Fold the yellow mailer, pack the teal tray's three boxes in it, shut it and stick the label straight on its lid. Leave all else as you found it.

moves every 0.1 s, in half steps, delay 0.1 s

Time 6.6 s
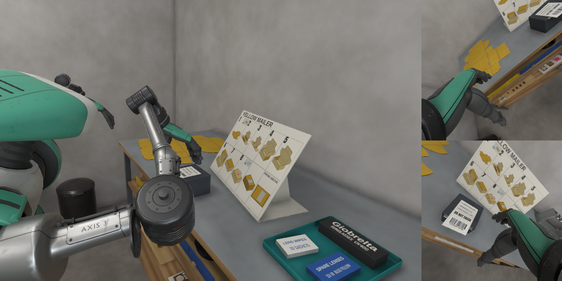C517 R476576420500600500589500546096t515488623i521606624m504606625r487607622l472604602e481564337 L379572500500600500411500454096t515512623i521394624m504394625r487393622l472396602e320596474

hold
R498492499e497488497 L498494499
R498476499e493462487 L498480499e498484499
R495458497501500498500e484436479 L495462497501500498500e498468499
R495448497e480424478 L495448497e498456499
R495438497e476420479 L495442497e501448502
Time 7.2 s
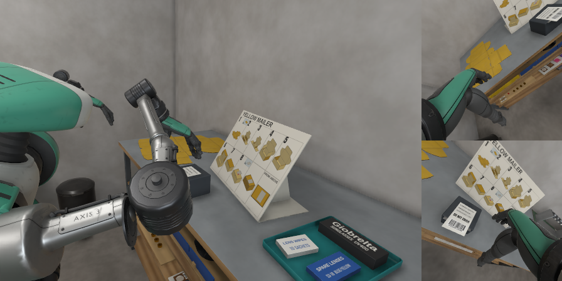C517 R475570420501600500589499546096t515488623i521606624m504606625r487607622l472604602e480557335 L378566500501600500411501454096t515512623i521394624m504394625r487393622l472396602e320593474

R499444498e479428483 L498446499e502450501
R502456499e479436485 L500454500e499454498
R502458499e479438485 L502456499e495454495
R500456500e480440487 L502456499e495454495
R500460500e482444488 L500458500e497456495
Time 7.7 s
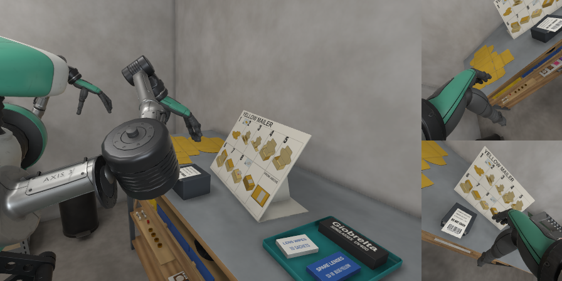C517 R475556420501600500589499546096t515488623i521606624m504606625r487607622l472604602e474538331 L378553500501600500411501454096t515512623i521394624m504394625r487393622l472396602e319579474

R501460502e483444490 L501460502e497458495
R502462501e483446490 L502462501e499460496
R502466501e483448492 L502464501e501462498
R502474501e485456491 L502470501500500500500e503468495
R504488499501500502500e490466492 L504484501499500502500e502478493
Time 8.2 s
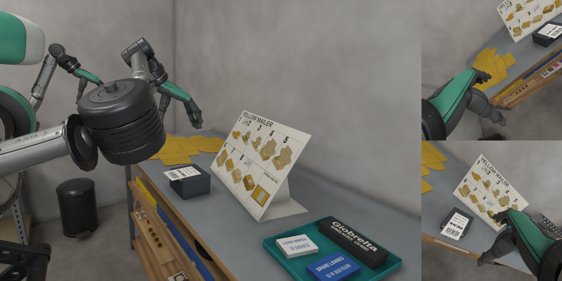C517 R475547420501600500589499546096t515488623i521606624m504606625r487607622l472604602e469524328 L378543500501600500411501455096t515512623i521394624m504394625r487393622l472396602e319568473

R502500499
R502504499 L502502499
hold
hold
hold
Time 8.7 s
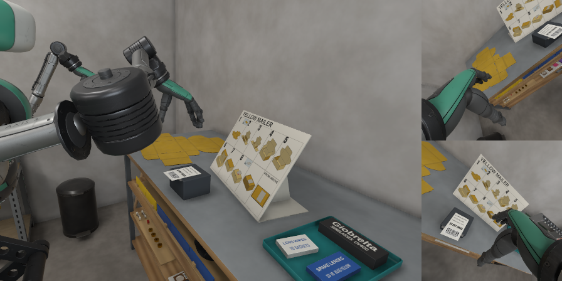C517 R476547420500600500589500546096t515488623i521606624m504606625r487607622l472604602e468520327 L379542500499600500411499454096t515512623i521394624m504394625r487393622l472396602e319565472

B500501500
B500505500
B501510499
B502516498
B503522498
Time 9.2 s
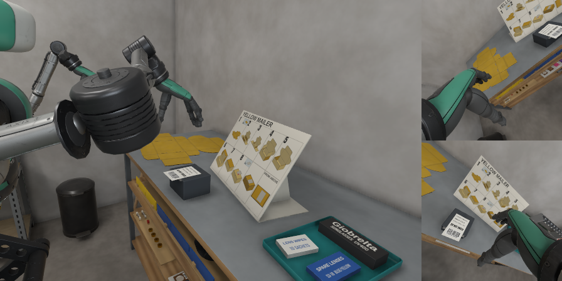C517 R475546422500600501589500546096t515488623i521606624m504606625r487607622l472604602e467520329 L378542502500600500411500455096t515512623i521394624m504394625r487393622l472396602e319565474

B504528498
B504532498
B504537497
B505542497
B506547496
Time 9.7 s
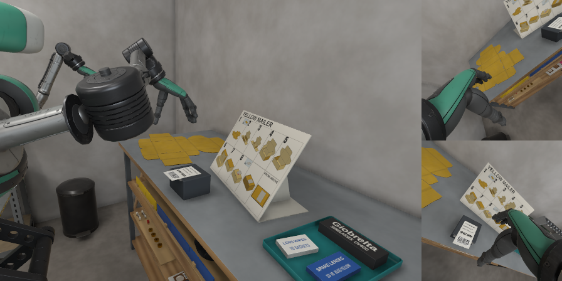C517 R470546437500600501589500545096t515488623i521606624m504606625r487607622l472604602e462520342 L374542518500600500410500455096t515512623i521394624m504394625r487393622l472396602e314565489

B507551496
B507555496
B507558496
B507561495
L498500501 B508563495
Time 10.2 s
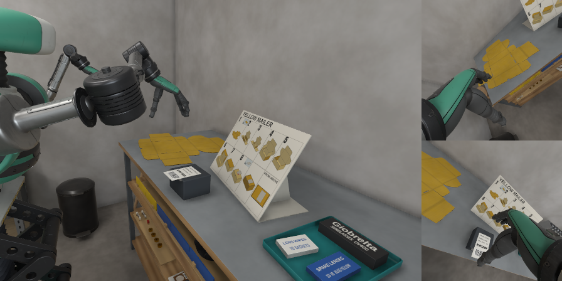C517 R462546462500600500590500543096t515488623i521606624m504606625r487607622l472604602e452520366 L367542544500600500410500457096t515512623i521394624m504394625r487393622l472396602e307565515

B508565495
B509567494
B509569494
B509569495
B508569495
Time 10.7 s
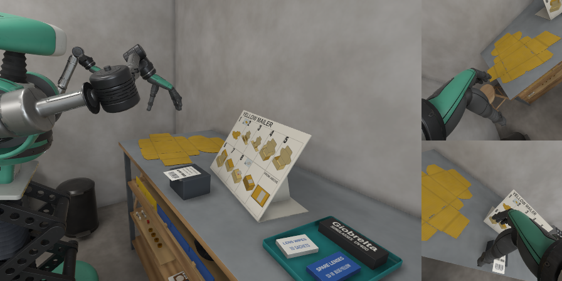C517 R452546493500600500591500542096t515488623i521606624m504606625r487607622l472604602e441520397 L359542577500600500409500459096t515512623i521394624m504394625r487393622l472396602e299565548

B508569494
B508568494
B509566495
B509565495
B508563495
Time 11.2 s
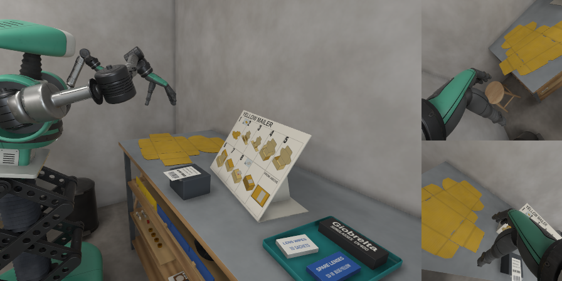C517 R442546524500600500592500540096t515488623i521606624m504606625r487607622l472604602e430520429 L351542611500600500408500460096t515512623i521394624m504394625r487393622l472396602e290565583

B507560495
B507557496
B507554496
B506550496
B506545496
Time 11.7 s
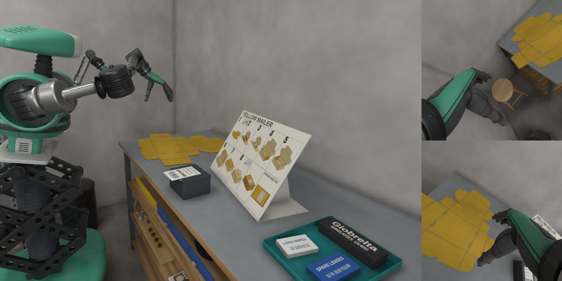C517 R435546549500600500592500539096t515488623i521606624m504606625r487607622l472604602e420520457 L345542637500600500408500462096t515512623i521394624m504394625r487393622l472396602e284565613

B505541497
R499498496500500500500 B504536497
B504531497
R499498498 B504526498
B503521499
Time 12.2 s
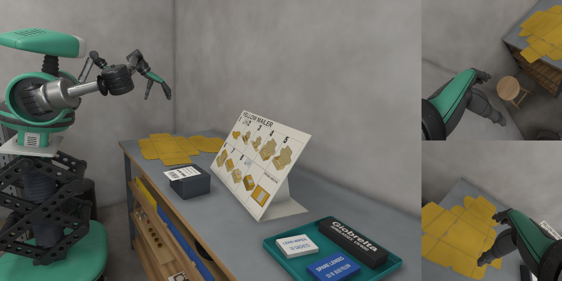C517 R430546568500600500593500537096t515488623i521606624m504606625r487607622l472604602e414520475 L341542656500600500407500463096t515512623i521394624m504394625r487393622l472396602e280565634

B501515499
B501509499
hold
hold
hold
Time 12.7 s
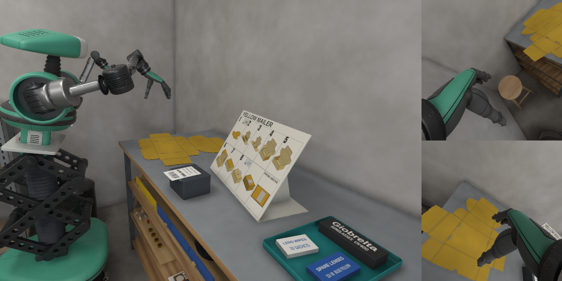C517 R429546574500600500593500537096t515488623i521606624m504606625r487607622l472604602e413519482 L340542663500600500407500463096t515512623i521394624m504394625r487393622l472396602e278565641

hold
hold
hold
R498502501501500502500
R493506506504498507500
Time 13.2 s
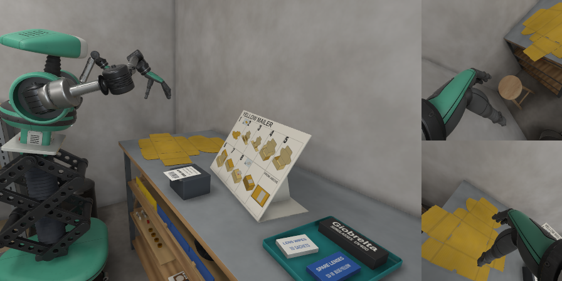C517 R429546574500600500593500537096t515488623i521606624m504606625r487607622l472604602e413520482 L340542663500600500407500463096t515512623i521394624m504394625r487393622l472396602e278565640

R485510514507498513500e501504498
R478514520513496519500
R470516528517496527500e503510495
R462518535521496534500e503510495
R452516539525498541500e503514497
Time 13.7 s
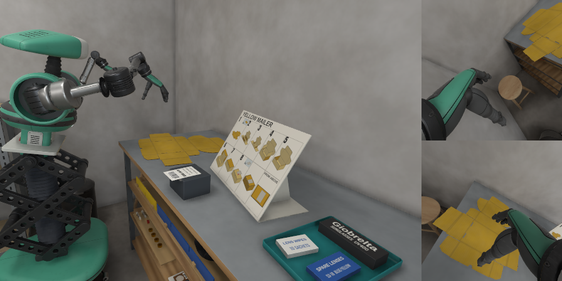C517 R424549579486599508591510540096t515488623i521606624m504606625r487607622l472604602e413522482 L340542663500600500407500463096t515512623i521394624m504394625r487393622l472396602e279565641

R447514543530500550500e505524497
R442500548534502557500e505522495
R441490551537506565500e505524495
R441478552539510572500e507530494
R450456554541514580500e504530493
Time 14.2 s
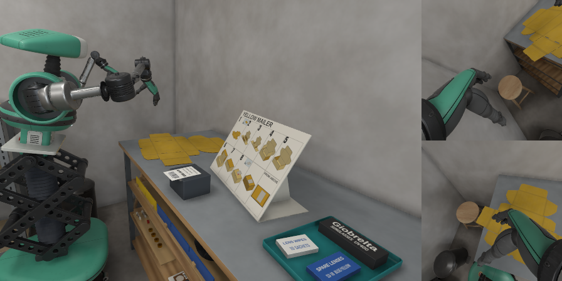C517 R407549593440572536578542546096t515488623i521606624m504606625r487607622l472604602e414526481 L340542663500600500407500463096t515512623i521394624m504394625r487393622l472396602e278565640

R464442553544520588500e506534492
R486422549544528596500e504532491
R515420542541532603500e504540491
R548410535540538607500e503538489
R579420527537542612500e503542489
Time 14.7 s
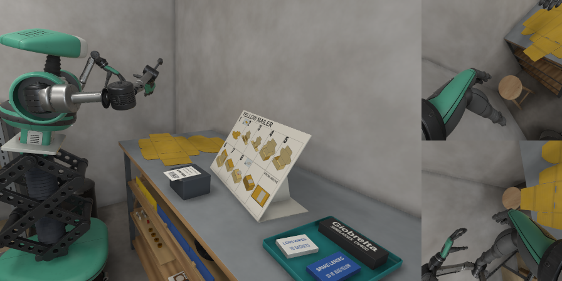C517 R400531606422501563544571554096t515488623i521606624m504606625r487607622l472604602e415534480 L340542663500600500407500463096t515512623i521394624m504394625r487393622l472396602e278565640

R600436518531544620500e502542491
R606460510525540628500e498544494
R606492503520538633500
R608528501515536637500
R607568497510534640500
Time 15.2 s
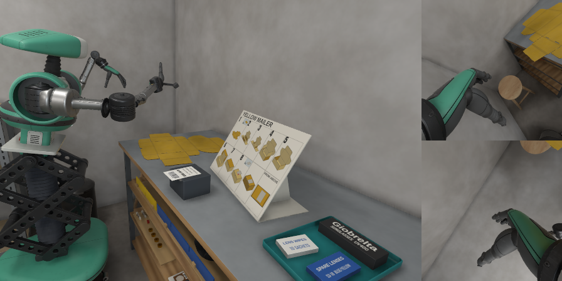C517 R430515611503430571477569569096t515488623i521606624m504606625r487607622l472604602e415545479 L340542663500600500407500463096t515512623i521394624m504394625r487393622l472396602e278565640

R599604491503534640500e494544500
R581638485497534639500
R555664482492532636500
R530676474489532631500
R520666458482536620500e491534496
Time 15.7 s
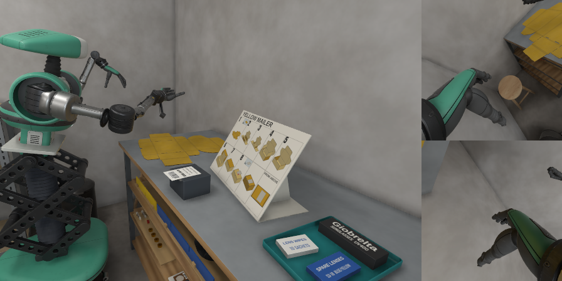C517 R454550608582492557445514582096t515488623i521606624m504606625r487607622l472604602e414557479 L340542663500600500407500463096t515512623i521394624m504394625r487393622l472396602e278565640

R532634434475540602500e494524491
R544596414470540584500e497510488
R541570405467534573500e501498487
R521554406468524568500e501496487
R498542412471514565500
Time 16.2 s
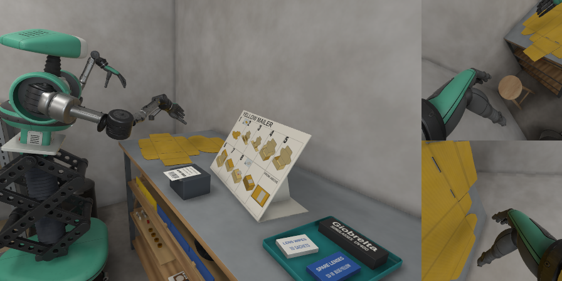C517 R463582587570568521471500596096t515488623i521606624m504606625r487607622l472604602e412562476 L340542663500600500407500463096t515512623i521394624m504394625r487393622l472396602e278565640

R481528420477506562500e501496487
R471516429480502557500
R465506437483498554500
R465494445487494547500
R469488452492490539500
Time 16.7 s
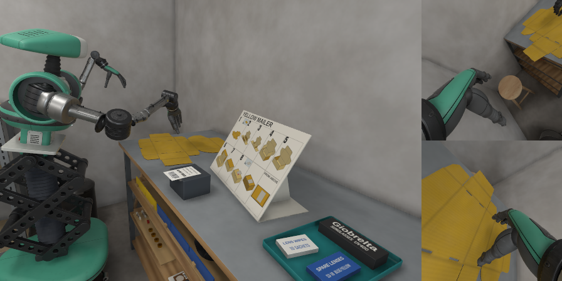C517 R455589567526596504473504596096t515488623i521606624m504606625r487607622l472604602e412561472 L340542663500600500407500463096t515512623i521394624m504394625r487393622l472396602e278565640

R474484457494490533500
R484484463494492526500
R494484469497494519500
R502486475497498513500
R506490484498500507500
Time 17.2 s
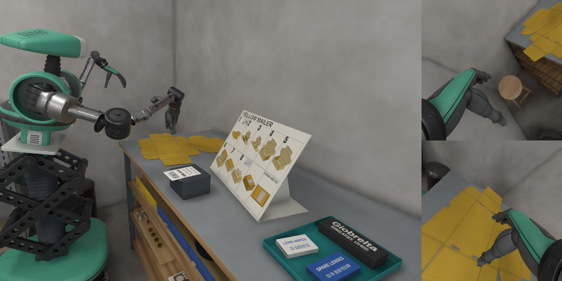C517 R449586557502600500465500594096t515488623i521606624m504606625r487607622l472604602e413560470 L340542663500600500407500463096t515512623i521394624m504394625r487393622l472396602e278565640

R504494493
hold
R500500500500500500500
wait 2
Li499500500m500504500
Li498500500m500524497r500516501l500505502
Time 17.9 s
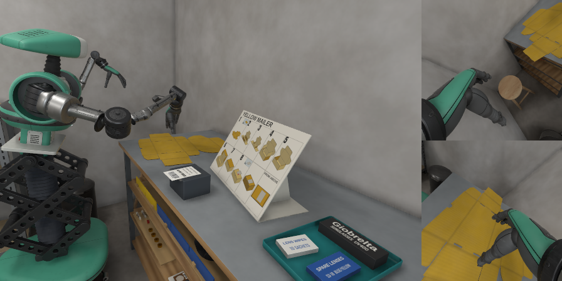C517 R449585555500600500465500594096t515488623i521606624m504606625r487607622l472604602e413559470 L340542663500600500407500463096t515512623i521394624m504394625r487393622l472396602e278565640

Li496500500m501551480r500543492l502529507
Li495500500m502555456r502562465l506558491
Lm502534457r503548448l507558463
Lm501512473l505533455
Ll501507467
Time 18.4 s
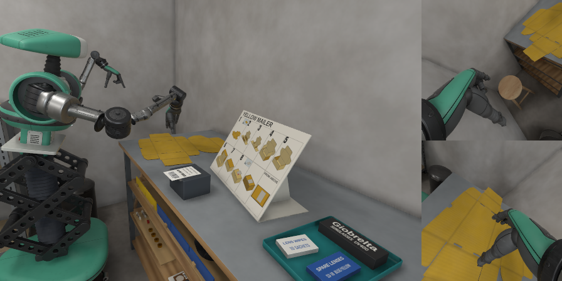C517 R449585555500600500465500594096t515488623i521606624m504606625r487607622l472604602e413559470 L340542663500600500407500463072t515512623i516396624m506455582r490460580l479460582e278565640

Lm500501495r500500495l500500489
Lt500499500i500502500r500499495l500500495
R500502500 L510502497t500493501i500507501r500499496
L521508493t500488501i500512500l500499498e485492500
R500506500 L536514489499502498500t500486500i500508499e475484498
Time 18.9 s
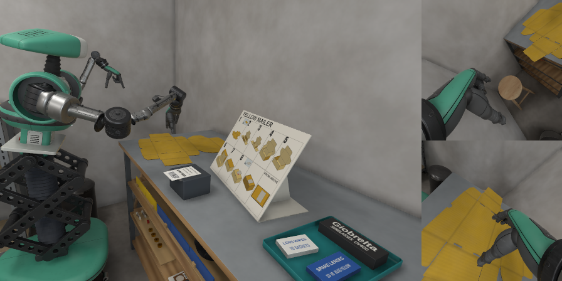C517 R449585555500600500465500594096t515488623i521606624m504606625r487607622l472604602e413559470 L342542662500600500407500463063t515508624i515404627m506456575r490460566l478461560e278565640

R500510500 L547520484t500487495
R500512500 L562524478501502498500t500488488i500506490e490484501
R499516498 L575530470501504496500t500488484i500511483
R499516498 L580534465501504496500t501491487i501511484
R499516498 L579538461501504496500i500503493
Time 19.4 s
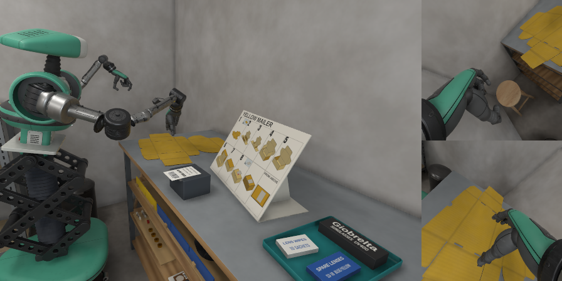C517 R450588555500600500465500594096t515488623i521606624m504606625r487607622l472604602e413560470 L357549657501600500406501466033t516486611i516420613m506456575r490460566l479461560e275560641

R500514500 L578538459503504495500t500497498i500503498
R500516500 L573538456501504496500t500496499i501505498m500500499r500500499l500500499
R498516501 L570540453500504494500t500499500i500500499r499500500l501500500
R498516501 L568542451500504494500i500500499r499500500
R500516500 L564542450500504494500i500499500r500500501
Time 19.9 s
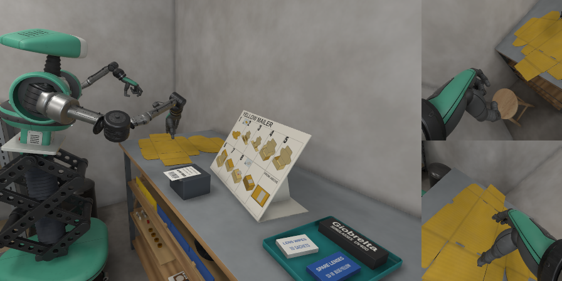C517 R449593555500600500465500594096t515488623i521606624m504606625r487607622l472604602e412562469 L377559646504600501405504469026t516481606i516424608m506456574r490460566l479461559e277553644

R499516498 L560542445501504496500m500500501
R499516498 L555544440500504494500
R499518498 L549546436502504493500
R500518500 L544548431e534424506
R500516500 L539546428501500496500
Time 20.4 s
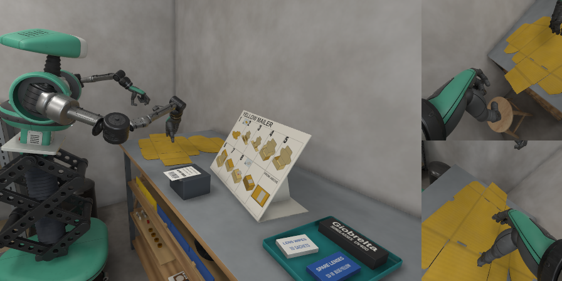C517 R449597555500600500465500594096t515488623i521606624m504606625r487607622l472604602e411564469 L391571631507600503404508473026t516482607i516424607m506456575r490460566l479461560e281536646

R500516500 L537546426500498494500
R500514500 L534544425500498494500
R498516501 L529546422500496494500
R500516500 L527546421
R500516500 L522546418501496496500
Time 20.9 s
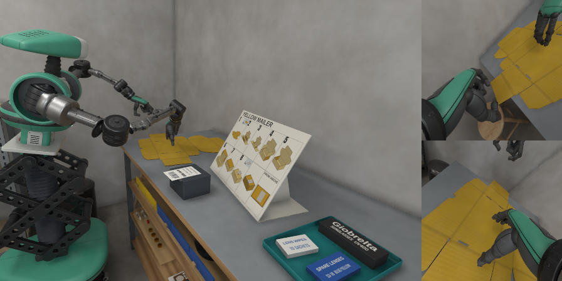C517 R449602555500600500465500594096t515488623i521606624m504606625r487607622l472604602e411566469 L400583612511599504405511470026t516482607i516424607m506456575r490460566l479461560e298515645

R500516500 L520546418501496496500e598482481
R498514501 L516546417500496494500
R498514501 L509546417
R500516500 L506546418501498496500e596514471
R502516499 L502546421501496496500e590536474
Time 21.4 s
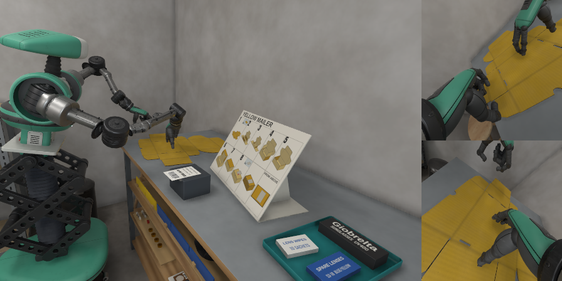C517 R449605555500600500465500594096t515488623i521606624m504606625r487607622l472604602e410568469 L405594593513599505406514468026t516482607i516424607m506456575r490460566l479461560e324510639

R502514499 L498542428
R500512500 L497534439499498498500
R500506500 L496522453e549522475
R498506501 L495516466499500498500e532532488
R498502501e498498499 L497510480
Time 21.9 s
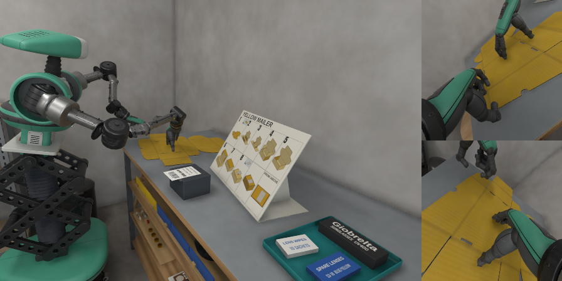C517 R450609555500600500465500594096t515488623i521606624m504606625r487607622l472604602e410569469 L405604576515599506408516466026t516482607i516424607m506456575r490460566l479461560e344517632

L498508492500500500500e506518500
Re498490501
hold
L498502501500500500500
hold
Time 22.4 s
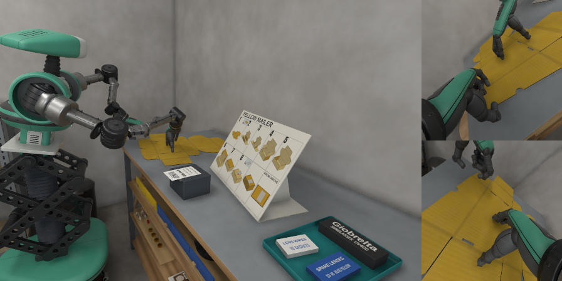C517 R449610555500600500465500594096t515488623i521606624m504606625r487607622l472604602e409569469 L404606573516599506408517466026t516482607i516424607m506456575r490460566l479461560e346522632

hold
R498500501
R500504500
R500510500
R500512500
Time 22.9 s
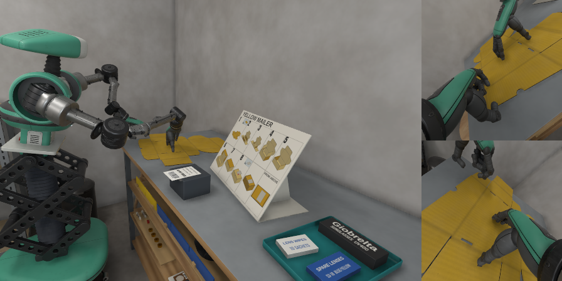C517 R450610555500600500465500594096t515488623i521606624m504606625r487607622l472604602e409569470 L405605573516599506408517465026t516482607i516424607m506456575r490460566l479461560e345521632

R499512498
R499512498
R498512499
R500498500
hold
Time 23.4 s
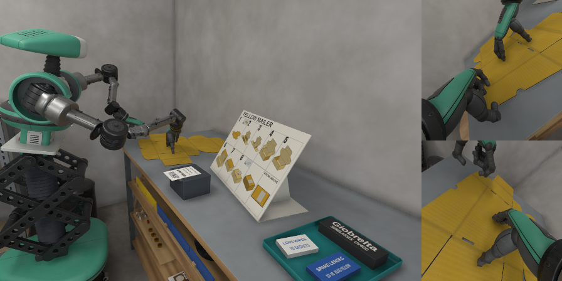C517 R450612555500600501465499594096t515488623i521606624m504606625r487607622l472604602e409570469 L404605573516598506408517465026t516482607i516424607m506456575r490460566l479461560e345521632

hold
hold
hold
hold
R500502500
R499508498
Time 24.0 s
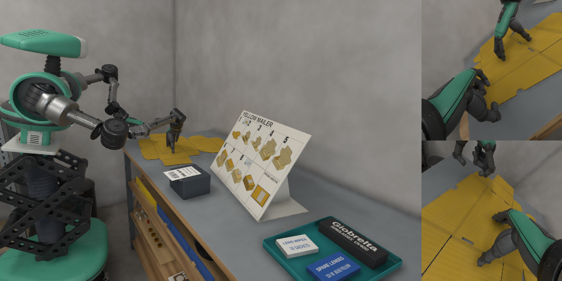C517 R450612555500600500465500594096t515488623i521606624m504607625r487607622l472604602e409570470 L405605573516599506408517465026t516482607i516424607m506456575r490460566l479461560e345521632

R499514498
R499516498
hold
R500516500m500499501
hold
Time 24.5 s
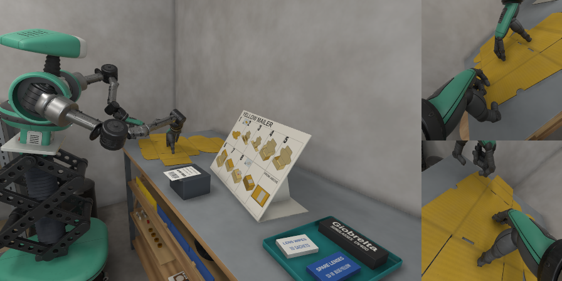C517 R450612555500600502465498594096t515488623i521606624m504607624r487607622l472604602e409570469 L404605573516598506408517465026t516482607i516424607m506456575r490460566l479461560e346521632

R498518499m500499502
hold
R499518498
Rm500500502
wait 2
Rt500501500m499500501
hold
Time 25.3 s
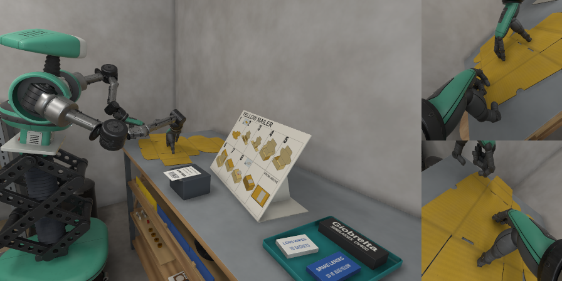C517 R450612555500600503465497594096t515487623i521606624m504606626r487607622l472604602e409571469 L404605573516598506408517465026t516482607i516424607m506456575r490460566l479461560e346521632

hold
hold
L502506501499500502500t499505503i499495503
L505512503497500505500
Rt500502501 L505520505498500507500
L507526504496500509500
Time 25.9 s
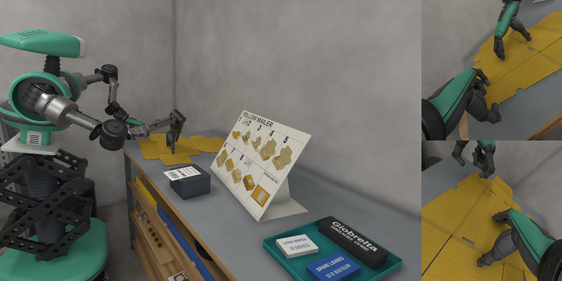C517 R450612555500600503465497594096t515487623i521606624m504606625r487607622l472604602e409571469 L405606573515599505408516465032t516485609i516421610m506456575r490460566l479461560e346522632

L507528504497500511500
L507528502497500511500
L505522503496500509500
L505516503e499514504
L505508503499500502500
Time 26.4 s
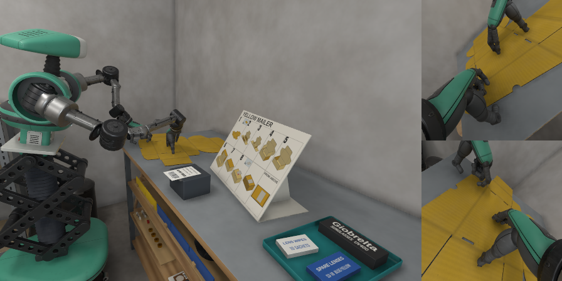C517 R450612555500600503465497594096t515488623i521606624m504606625r487607622l472604602e409571469 L405613574506600502407507465034t516487610i515420610m506456575r490460566l479461560e347524631

L502504501
hold
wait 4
L502502501
Rt501501500
hold
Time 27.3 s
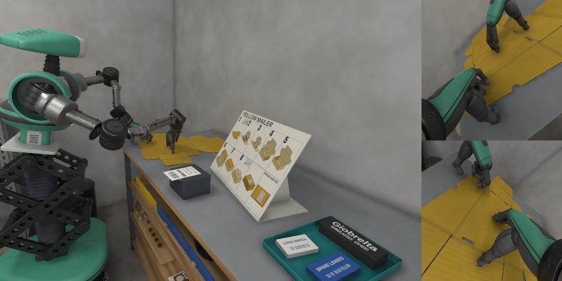C517 R450612555500600503465497594096t515488623i521606624m504606625r487607622l472604602e408570469 L406614574505600502407506465034t516487610i515420610m506456575r490460566l479461560e347526632

L502500501
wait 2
Rt500502500m499500500
hold
Rt500503501
Rm499499501
Rt501504501
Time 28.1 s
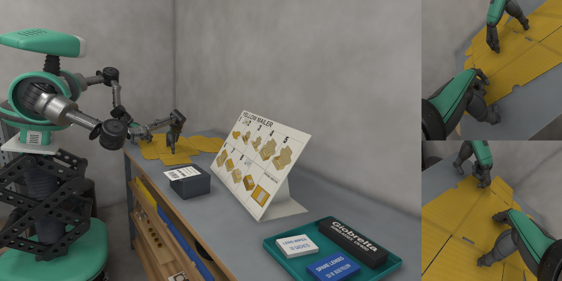C517 R450612555500600503465498594096t515488622i521606624m504607624r487607622l472604602e408570469 L406614574505600502407506465034t516487610i515420610m506456575r490460566l479461560e347526632

R500520500m499499502
L502502501
L502504501
R498520501 L503506503
Rm499498502 L503508503
Rt500502500 L504508501
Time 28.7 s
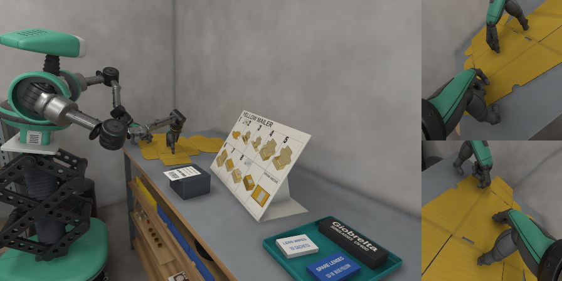C517 R450612555500600503465498594096t516490623i521606624m504607625r487607622l472604602e408570469 L406614574505600502407506465034t516487610i515420610m506456575r490460566l479461560e347526632

L504508501e502512501
L502508501
L503510503
R500520500 L502502501
hold
